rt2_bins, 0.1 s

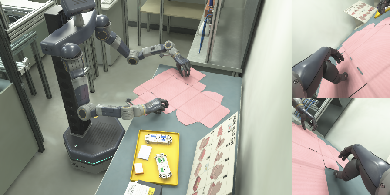R 632 -223 883, 52 47 -72, 54 48 70, 42, tips 17 18 125, 24 75 125, 6 75 125, -10 40 66, -21 39 60. L 689 156 880, 39 -33 -86, -65 57 -51, 40, tips 14 -20 124, 24 -75 125, 6 -75 126, -10 -40 66, -22 -39 59. Base. Camera 887 -1378 1954, -23 73 -64, 96 29 0

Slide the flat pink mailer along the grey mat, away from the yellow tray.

0 128 128 128 128 128 128 110 128 128 128 128 128 128 128 128 128 128 128 128 128 128 128 128 128 128 128 128 128 100 128 128 128 128 128 128 128 128 128 128 128 128 128 128 128 128 128 128
